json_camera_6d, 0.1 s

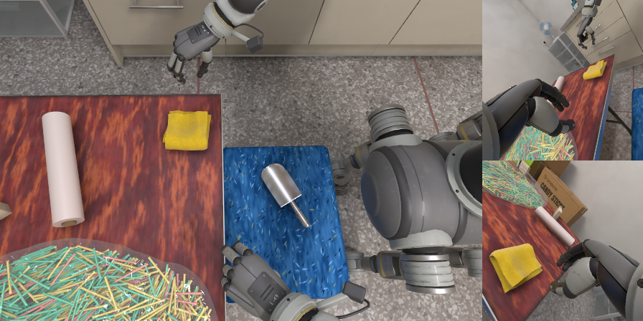R -106 -181 602, -20 41 89, -90 27 -33, 27, tips 13 20 104, 20 59 105, 5 59 105, -8 34 55, -18 33 50. L 1 160 453, -29 12 95, 68 73 12, 22, tips 13 -22 105, 20 -56 105, 5 -57 105, -8 -34 55, -18 -32 50. Camera 1194, 4 -36 -93
{"right": {"position": [-0.106, -0.181, 0.602], "rotation": [0.376, 0.871, -0.317, -0.904, 0.270, -0.332], "gripper": 0.027, "thumb": [0.013, 0.020, 0.104], "index": [0.020, 0.059, 0.105], "middle": [0.005, 0.059, 0.105], "ring": [-0.008, 0.034, 0.055], "little": [-0.018, 0.033, 0.050]}, "left": {"position": [0.001, 0.160, 0.453], "rotation": [0.674, -0.677, 0.295, 0.678, 0.726, 0.117], "gripper": 0.022, "thumb": [0.013, -0.022, 0.105], "index": [0.020, -0.056, 0.105], "middle": [0.005, -0.057, 0.105], "ring": [-0.008, -0.034, 0.055], "little": [-0.018, -0.032, 0.050]}}

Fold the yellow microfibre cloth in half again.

{"right": {"position": [-0.078, -0.203, 0.589], "rotation": [0.352, 0.879, -0.321, -0.913, 0.247, -0.324], "gripper": 0.043, "thumb": [0.013, 0.010, 0.104], "index": [0.020, 0.069, 0.105], "middle": [0.005, 0.069, 0.105], "ring": [-0.008, 0.034, 0.056], "little": [-0.017, 0.033, 0.049]}, "left": {"position": [0.002, 0.160, 0.452], "rotation": [0.674, -0.677, 0.294, 0.678, 0.726, 0.117], "gripper": 0.022, "thumb": [0.013, -0.022, 0.105], "index": [0.020, -0.056, 0.106], "middle": [0.005, -0.057, 0.106], "ring": [-0.008, -0.034, 0.055], "little": [-0.017, -0.032, 0.050]}}
